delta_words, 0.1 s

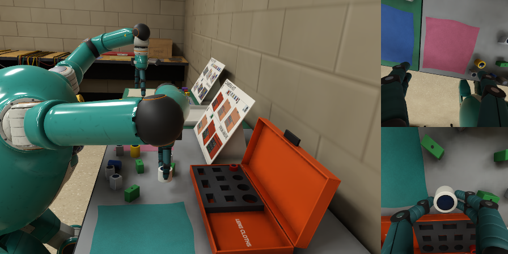R -56 433 806, 0 100 0, -14 0 99, 37, tips 0 -27 145, 12 27 147, -12 27 147. L -200 287 1260, -1 100 0, 27 0 -96, 126, tips 0 75 145, 12 -74 147, -12 -74 147. Base. Camera 518, 2 34 94, 100 -5 0

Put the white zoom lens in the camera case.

R right 33 up 3 near 6 tipaway 0 close 15t500508498i500495498m500493499 L right 0 B500500500
